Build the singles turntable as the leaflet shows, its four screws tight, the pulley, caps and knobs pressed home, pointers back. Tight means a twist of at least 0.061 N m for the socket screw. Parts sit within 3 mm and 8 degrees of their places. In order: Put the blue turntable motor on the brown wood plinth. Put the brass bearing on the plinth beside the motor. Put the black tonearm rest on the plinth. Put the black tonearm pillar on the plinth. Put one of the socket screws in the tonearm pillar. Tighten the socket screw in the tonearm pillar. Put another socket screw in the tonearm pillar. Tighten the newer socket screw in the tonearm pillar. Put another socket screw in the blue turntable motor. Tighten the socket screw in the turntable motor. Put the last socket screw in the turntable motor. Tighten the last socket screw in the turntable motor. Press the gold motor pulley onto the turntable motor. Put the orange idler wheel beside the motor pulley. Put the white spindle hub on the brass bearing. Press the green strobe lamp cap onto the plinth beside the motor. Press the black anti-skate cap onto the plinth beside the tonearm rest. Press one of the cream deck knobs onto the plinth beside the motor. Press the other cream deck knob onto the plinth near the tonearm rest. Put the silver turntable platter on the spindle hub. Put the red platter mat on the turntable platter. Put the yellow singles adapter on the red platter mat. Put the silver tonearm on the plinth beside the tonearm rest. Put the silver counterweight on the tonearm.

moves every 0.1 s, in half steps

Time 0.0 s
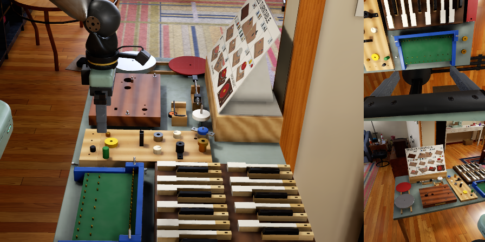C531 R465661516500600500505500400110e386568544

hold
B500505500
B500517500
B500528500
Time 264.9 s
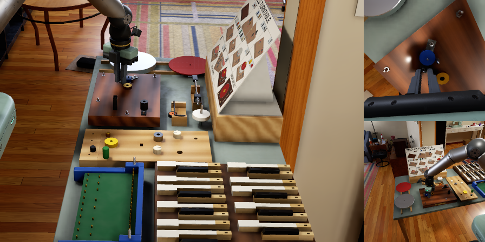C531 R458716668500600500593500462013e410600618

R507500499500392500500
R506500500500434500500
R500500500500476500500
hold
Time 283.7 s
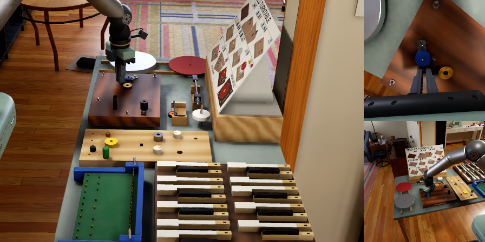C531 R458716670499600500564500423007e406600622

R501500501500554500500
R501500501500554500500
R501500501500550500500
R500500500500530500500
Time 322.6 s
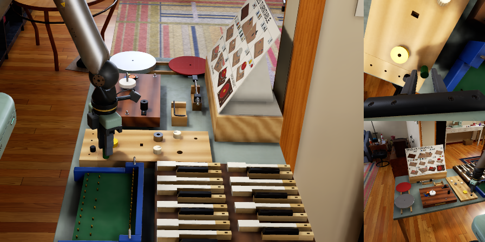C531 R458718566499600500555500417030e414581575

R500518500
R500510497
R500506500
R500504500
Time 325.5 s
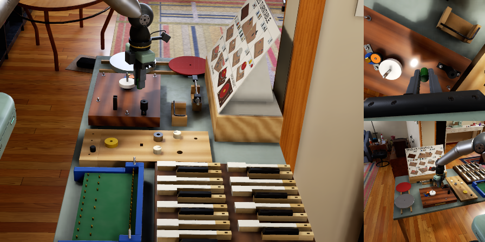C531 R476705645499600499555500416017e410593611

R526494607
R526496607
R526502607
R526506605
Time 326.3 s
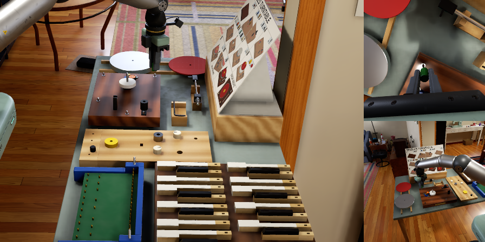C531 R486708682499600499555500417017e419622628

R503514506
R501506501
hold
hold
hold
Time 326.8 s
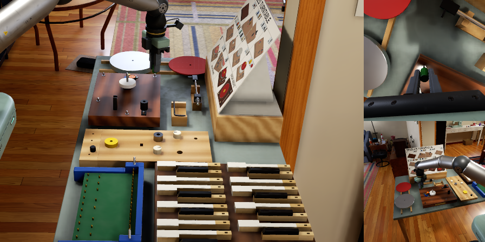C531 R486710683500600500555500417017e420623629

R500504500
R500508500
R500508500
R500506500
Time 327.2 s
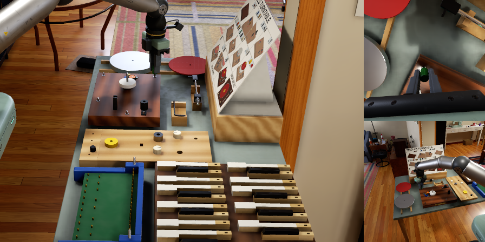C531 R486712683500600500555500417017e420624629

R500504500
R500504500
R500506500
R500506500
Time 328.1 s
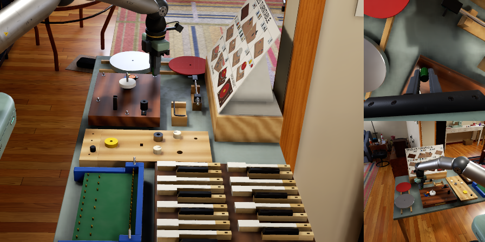C531 R486713683499600500555500417017e420625629

R500514497
R500508497
R499512499
R499514499
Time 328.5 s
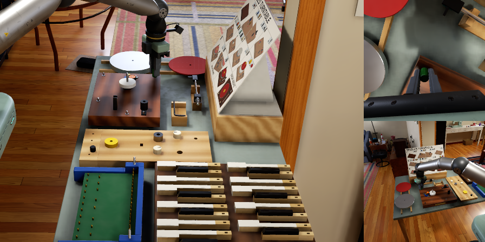C531 R486715683499600500555500417017e421625629

hold
R499514499
hold
hold
R499510499
R499508499
R499506499
R499504499
R499502499
R499500499
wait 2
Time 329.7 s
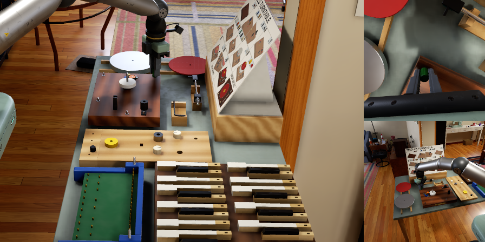C531 R486715683499600500555500417017e421626629

R499500499499500501514
R499500499499500501511
hold
hold
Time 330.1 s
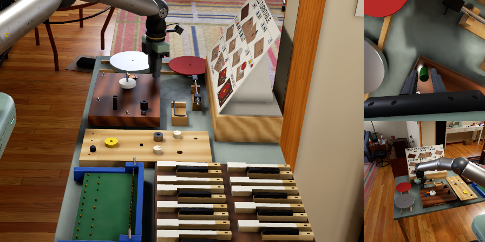C531 R486715683499600499555500417028e421626629

R501486501e493496501
R503462500e490486499
R496446487500502500500
R487446462500506500500
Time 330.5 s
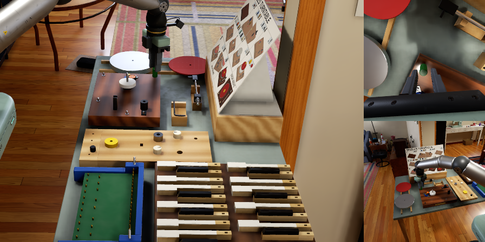C531 R486708682499600499554500416028e419622629

R476458434500508500500
R467478414500508500500
R464492403500510500500
R465498398500512500500
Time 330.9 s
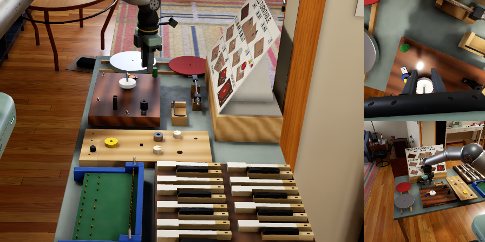C531 R479702665499600500549500413028e412603620

R465500396500514500500
R463502398499514501500
R461500400499514501500
R463498401500514500500e470454459
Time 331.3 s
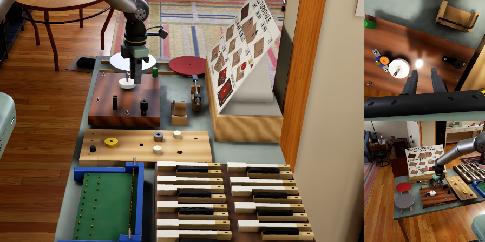C531 R471702642499600500539500408028e406590610

R463498401500514500500
R464500405499514501500
R467500405499516501500
R468500404497516500500
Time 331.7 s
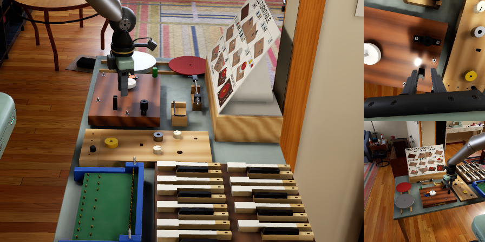C531 R464702621499600500528501404028e401582600

R468500404499514499500
R467500405500514500500
R466502404499514501500
R467504403499512501500
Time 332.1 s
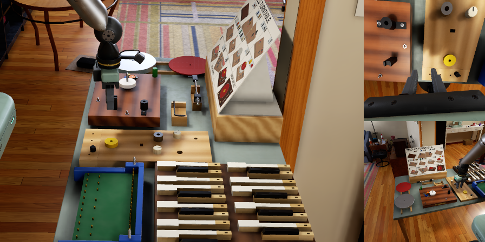C531 R456702599500600500518500402028e397576590

R468510404500512500500
R468518404500512500500
R470534417499510501500
R476552434499508501500
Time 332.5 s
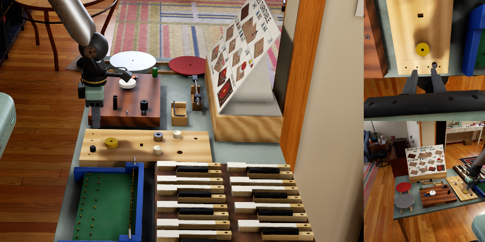C531 R449707579499600500509500400028e398574581

R484556456500506500500
R493544479500504500500
R499530496e528516511
R501516501
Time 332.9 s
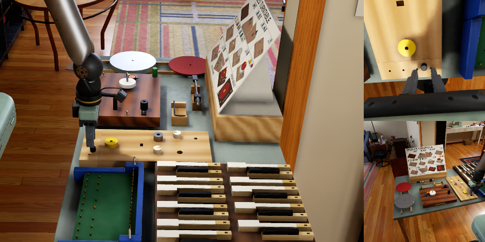C531 R447716573499600500506500400028e407578581

R500506500
R500502500
hold
hold
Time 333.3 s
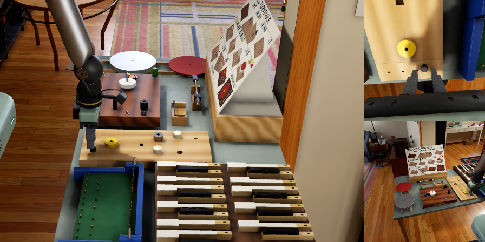C531 R447717573499600500506500400028e407578582

hold
R503508500500502500500
R506518500
R506520500
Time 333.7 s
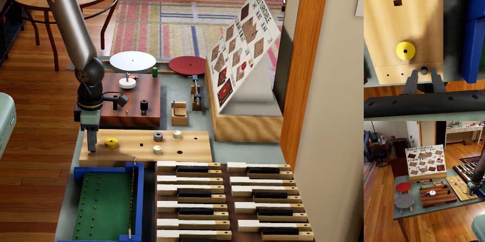C531 R448719573499600500505500400028e409579582

R501518501
R500512500
R500508500
R499506499
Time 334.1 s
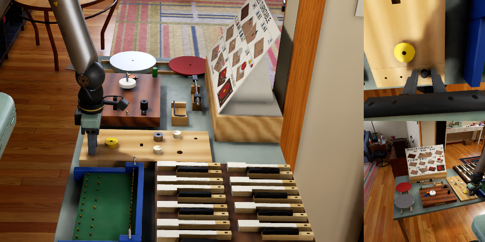C531 R448722573499600500505500400028e412581582

hold
hold
hold
R500500500500500500472
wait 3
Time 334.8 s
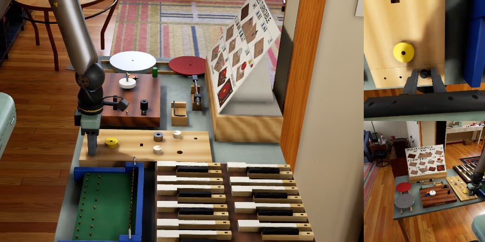C531 R448723573499600500505500400027e413581582

hold
hold
hold
hold
R501488504
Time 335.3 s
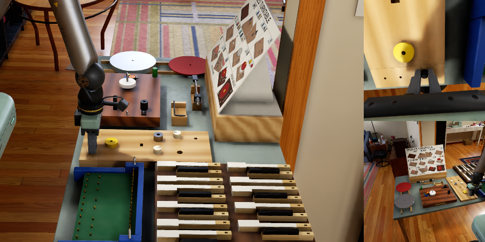C531 R448722573499600500505500400015e413581582

R504466510
R514454531
R529456562
R539464586
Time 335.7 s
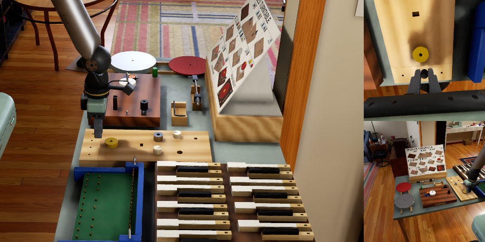C531 R453713583499600500505500400015e405578586

R542472595
R543478596
R547482597
R546488596
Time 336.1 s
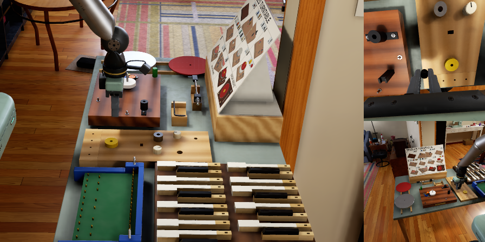C531 R462708604499600500505500400015e404581596

R542496589e507528549
R531506568
R519518538
R509520514
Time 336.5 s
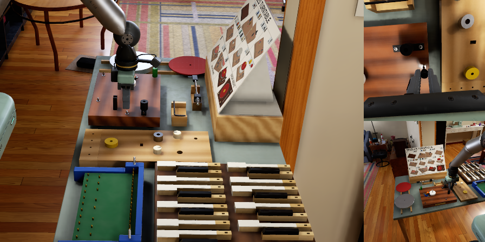C531 R468710616499600500505500400015e406587605

R503514503
hold
R499504499
R500502500
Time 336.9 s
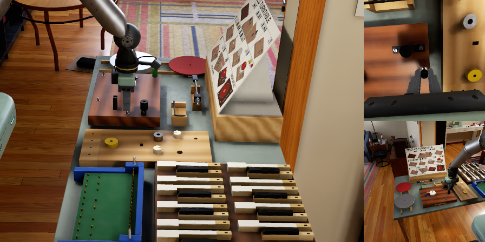C531 R468712617499600500505500400015e407588605

hold
hold
R500504500
R499508501
R499508501
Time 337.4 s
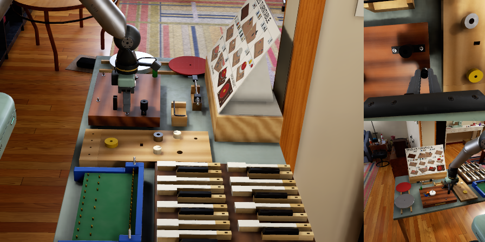C531 R468713617499600500505500400015e408588605

hold
R500504500
R500504500
R501506499
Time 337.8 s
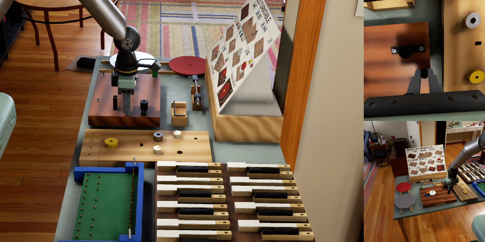C531 R468714617499600500505500400015e408589606

R500504497
hold
R500500500
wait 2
R500506500
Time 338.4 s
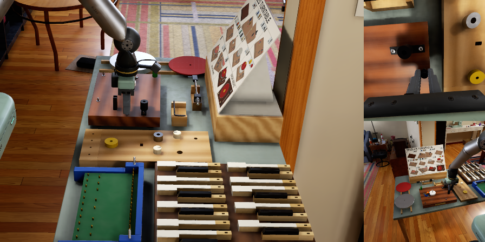C531 R468715617499600500505500400015e409589606

R500512500
R500514500
R500510500
R500510500
R500514500
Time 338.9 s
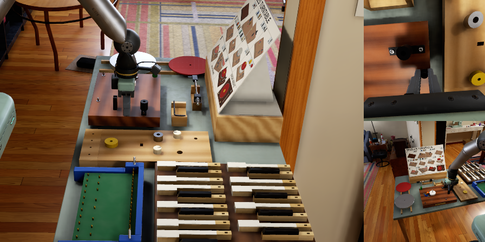C531 R468716617499600500505500400015e410590606

R497514500
R497516500
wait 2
R497512500
R499506499
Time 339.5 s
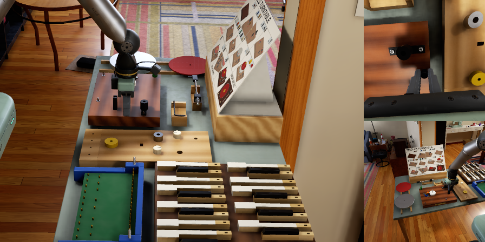C531 R468716617499600500505500400015e409590606

R497504500
R499500501
hold
R499498501
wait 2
R499498501500500500521
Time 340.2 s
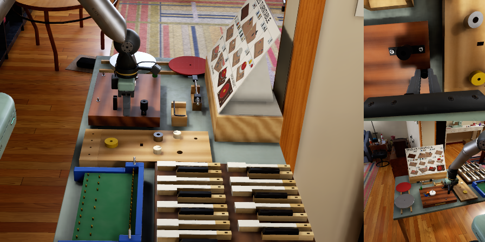C531 R468716617499600500505500400016e409590606

hold
R500498500
hold
R500486500
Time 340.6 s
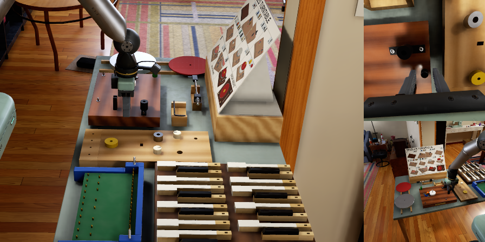C531 R468716617499600500505500400036e409590606

R500464500500502500500
R520456489500508500500
R554466471500518500500
R579484457500526500500
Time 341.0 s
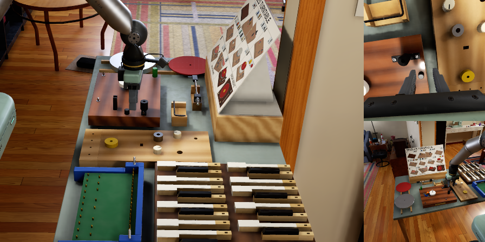C531 R476708613499600500496500400036e408588604

R589496450500530500500
R593506449500532500500
R594512450500534500500e562550500
R587518454500532500500e559554500
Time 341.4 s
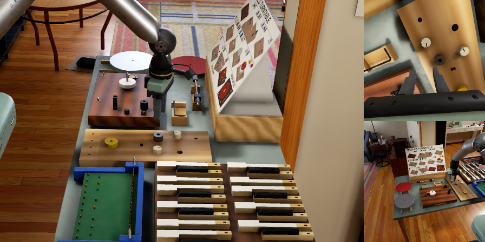C531 R494709603499600500474500403036e421596603

R578524459500526500500e557552494
R558528467501520499500
R531530483500512497500
R511524497
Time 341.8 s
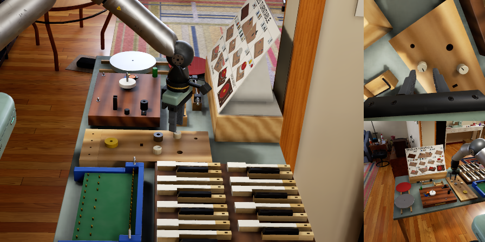C531 R506715596499600500459500409036e431606601

R503514503
R500506500500500500500
hold
R500502500
hold
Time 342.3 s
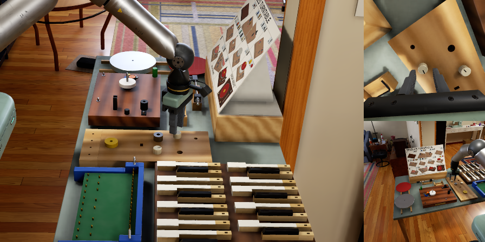C531 R507717596499600500459500409036e432607602

hold
R503508503
R506518506
R504524504
